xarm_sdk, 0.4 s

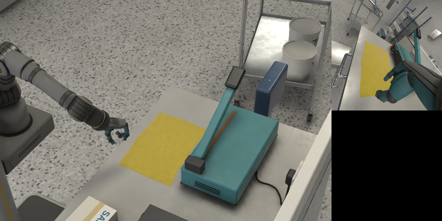R 62 -490 1017, 2 -1 -100, 79 -62 2, 17, tips 13 18 104, 13 59 105, 5 37 62. Camera -969 -1280 2288, 64 38 -67, 49 -87 -2
arm.set_servo_cartesian([61.7, -490.0, 1016.9, 178.6, -0.3, 52.0])
arm.set_gripper_position(181)
arm.move_thumb(13.0, 17.9, 104.0)
arm.move_index(12.8, 58.6, 105.1)
arm.move_middle(5.4, 36.7, 62.1)

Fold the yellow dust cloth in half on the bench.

arm.set_servo_cartesian([63.1, -498.4, 1001.3, 178.5, -0.1, 47.0])
arm.set_gripper_position(122)
arm.move_thumb(13.0, 19.4, 105.1)
arm.move_index(12.8, 59.4, 105.1)
arm.move_middle(5.3, 36.6, 63.2)
